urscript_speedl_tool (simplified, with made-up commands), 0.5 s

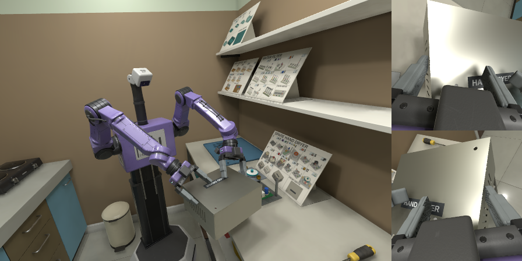R -13 424 577, 73 62 -28, -56 32 -76, 94. L 131 424 667, -1 77 -64, -88 -30 -35, 94. Base. Camera 682, -2 30 95, 100 8 0

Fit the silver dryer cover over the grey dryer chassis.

right: speedl(in_tool([0.000, 0.000, 0.000, 0.00, 0.00, 0.00]), a=5)
right: rq_move(0)
left: speedl(in_tool([0.000, 0.000, 0.000, 0.00, 0.00, 0.00]), a=5)
left: rq_move(1)
set_base([0.006, 0.000, 0.088])
